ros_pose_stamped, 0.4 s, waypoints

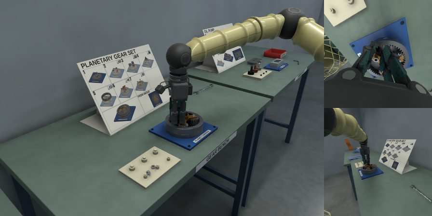R 733 -62 85, 0 0 -100, 71 -71 0, 22. Base. Camera 292 634 530, 53 -72 -44, -81 -59 0
pose: {position: {x: 0.7328, y: -0.0622, z: 0.0845}, orientation: {x: -0.923, y: -0.384, z: 0.000, w: 0.001}}
gripper: {position: 0.0220}
base: {forward: 0.0000, left: 0.0000, turn_left: 0.000}

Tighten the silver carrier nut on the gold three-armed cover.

pose: {position: {x: 0.7140, y: -0.0497, z: 0.0841}, orientation: {x: -0.668, y: -0.744, z: 0.000, w: -0.001}}
base: {forward: 0.0000, left: 0.0000, turn_left: -0.001}
